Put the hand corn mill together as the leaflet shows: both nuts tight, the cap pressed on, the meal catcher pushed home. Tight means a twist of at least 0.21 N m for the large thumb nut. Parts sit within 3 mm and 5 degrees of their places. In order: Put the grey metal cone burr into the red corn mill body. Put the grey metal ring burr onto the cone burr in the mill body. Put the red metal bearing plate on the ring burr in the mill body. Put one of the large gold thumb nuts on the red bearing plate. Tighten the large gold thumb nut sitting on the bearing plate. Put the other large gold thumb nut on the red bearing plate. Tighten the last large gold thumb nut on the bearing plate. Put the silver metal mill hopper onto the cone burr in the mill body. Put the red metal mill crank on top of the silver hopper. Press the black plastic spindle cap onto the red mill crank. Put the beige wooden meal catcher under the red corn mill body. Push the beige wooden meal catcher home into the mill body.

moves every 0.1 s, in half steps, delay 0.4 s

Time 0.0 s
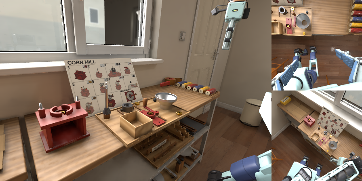C518 R604496416500600501553499585138e623402333

hold
B501501500
B503505500
B507510500
B510515500
B513520500
B516525500
B519528500
B520530500
B521533500
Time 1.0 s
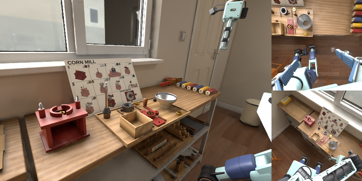C518 R598496414500600501553499585138e617402330

B523535500
B524536500
B524536500
B524536500
B523535500
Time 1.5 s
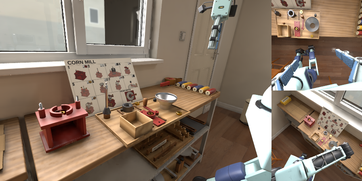C518 R582496407500600501553499585138e602402323

B522533500
B521531500
B518528500
B516524500
B513520500
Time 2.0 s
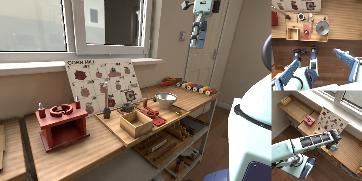C518 R560496397500600501553499585138e580402314

B511516500
B507511500
B504506500
hold
hold
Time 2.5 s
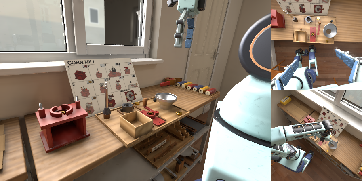C518 R545496390500600501553499585138e564402307

hold
hold
hold
R484504503500502500494
R466508503500504500484
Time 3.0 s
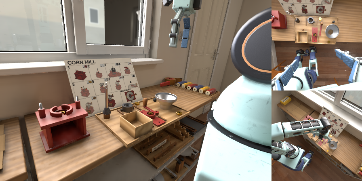C518 R541496388500600501553499585138e561402305

R448514506500506500500
R437516508500508500484
R427518510500508500500
R421518511500510500486
R419520511500510500500
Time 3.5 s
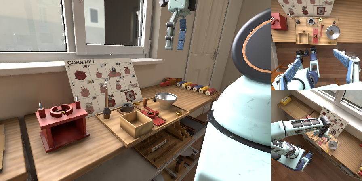C518 R535497389500600501555499583123e558402308

R417522511500510502488
R416524509500510502500
R418522509502510502485
R419520511502510502500
R419520511500510502488
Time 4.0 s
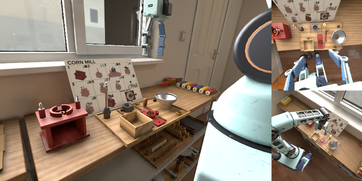C518 R515502392501600500562499578094e551402315

R421522511500510502500
R420522509500510502485
R420522509500510502500
R425526512500508500495
R439538512500506500500
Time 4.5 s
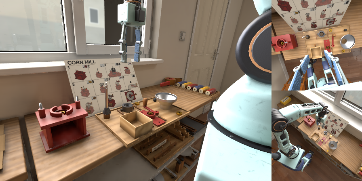C518 R493508395501600501570499572060e538406324

R451548508502504502500
R469550507
R481546505500500502497
R486536504
R490526504
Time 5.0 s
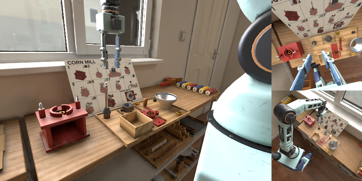C518 R472518398501600501575499566043e522413334

R496512501
hold
R500500500
hold
R500502500500500500496
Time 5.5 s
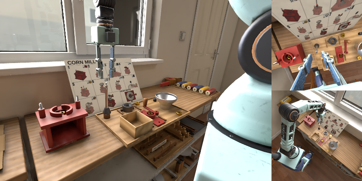C518 R468527399500600501575499566040e517417337

R500510500
R500522500500500500491
R500532500
R500538502500500500497
R500538502
R498532502
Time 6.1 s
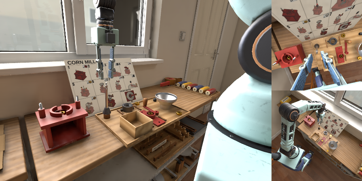C518 R468528399500600501575499566032e516417338

R498524500
R500518500
R500510500
R500502500500500500503
R500498500500500500503
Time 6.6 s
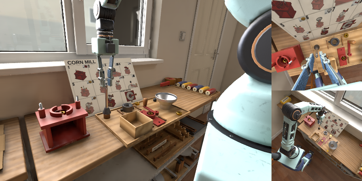C518 R468538399500600501575499566024e513420341

R500498500500500500472
R500500500
hold
hold
hold
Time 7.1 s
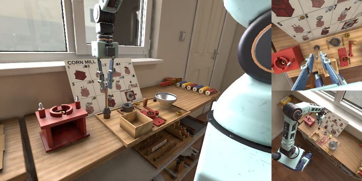C518 R468539399500600501575499566026e513421341

hold
hold
hold
R500494500
R500486500
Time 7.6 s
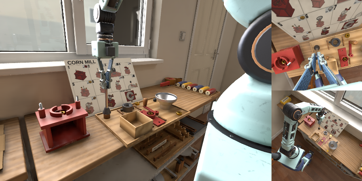C518 R468539399500600501575499566008e513421341

R500476500
R500470498
R500464498
R500462498
R500460500
R500458502
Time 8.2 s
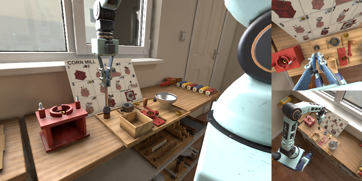C518 R468535399500600501575499566008e514419340

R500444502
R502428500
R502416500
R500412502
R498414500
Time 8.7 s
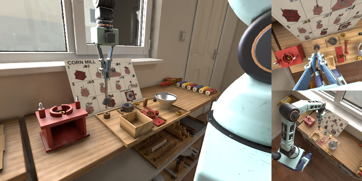C518 R468526399501600500575499566008e517417337

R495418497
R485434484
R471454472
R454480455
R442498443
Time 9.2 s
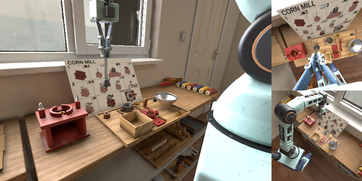C518 R468503399501600500575499566008e522413333

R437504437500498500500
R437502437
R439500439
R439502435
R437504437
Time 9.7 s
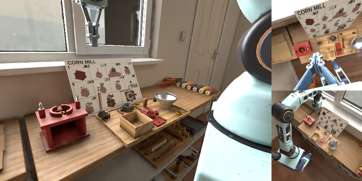C518 R457495388500600501575499566000e522412329

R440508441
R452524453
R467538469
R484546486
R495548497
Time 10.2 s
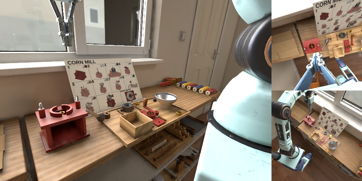C518 R438496369501600501575499566000e513415325

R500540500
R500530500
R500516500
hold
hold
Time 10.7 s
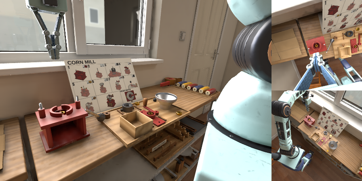C518 R434506365501600501575499566000e509417324

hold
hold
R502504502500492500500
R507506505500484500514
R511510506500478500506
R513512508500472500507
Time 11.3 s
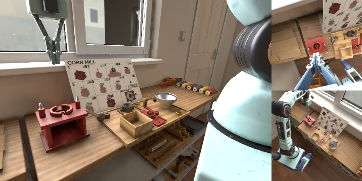C518 R434509365500600501575499566000e509417324

R515514508500466500500
R518514509500464500495
R518514509500464500500
R516514510500464500496
R518514511500464500500
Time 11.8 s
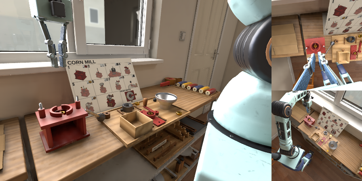C518 R437512367500600501558499582014e511416326

R518514509500462500500
R518512511500462500500
R518514509500464500504
R518514509500464500500
R518514509500464500500
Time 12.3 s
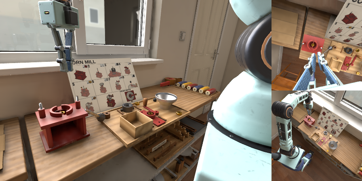C518 R441516369500600501525499597010e514415328

R518514509500464500500
R518514509500462500504
R516514510500462500500
R518514509500464500500
R518514509500464500503
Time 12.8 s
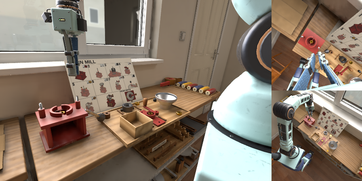C518 R446520372499600500490500600014e516415331

R520512509500462500505
R520514509500464500500
R518514509500464500500
R518514509500464500500
R518514509500464500504
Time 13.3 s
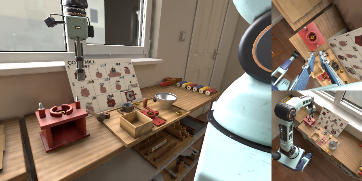C518 R450523374499600500459500591023e518415333

R518514511500464500500
R518516511500464500500
R518516509500462500500
R515518508500464500503
R513536508500466500500
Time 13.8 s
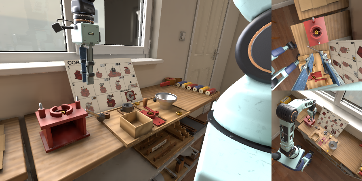C518 R456528377499600500427500569027e521414336

R509556507502468500500
R500570502500472500500e475520520
R496574499500476500500
R500570498500478500500
R502560498500482502500
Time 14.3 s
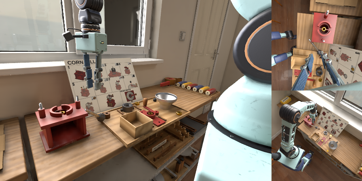C518 R460537379499600500408500540030e521416341

R502544500500488502500
R502532500502492500500
R500514500502496500500
hold
R500500500
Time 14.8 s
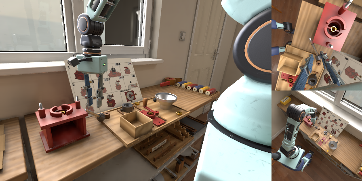C518 R459553378499600499403499523030e516422346

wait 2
R500506502
R500514502500500500503
R502522500
R502524500500500500497
R502528500
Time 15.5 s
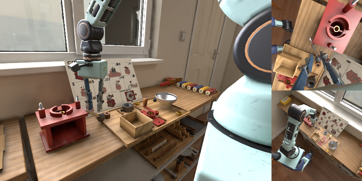C518 R459556378499600500402499520030e514424347

R502530500
R502528500
R502522500
R502516500
R500510502
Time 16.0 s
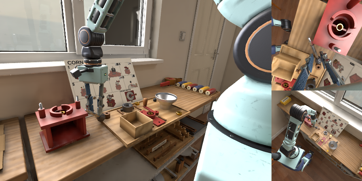C518 R460562378500600500402500520029e512426349

hold
R500502500
R500500500500500500471
hold
R500500500
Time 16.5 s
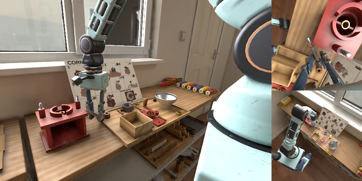C518 R460568378499600500402499520029e509429351

hold
hold
hold
hold
hold
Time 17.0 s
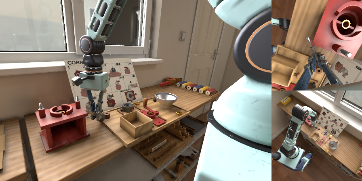C518 R460568379499600500402500520011e509429351

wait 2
R500496500
R500490500
R502482500
R502478500
R500474500
R498472498
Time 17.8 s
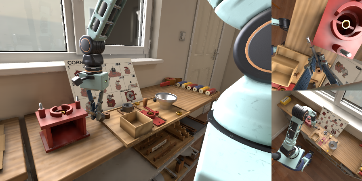C518 R460567378499600500402500520010e510429351

R498472498
R498474500
R500480502
R500484502
R500486502
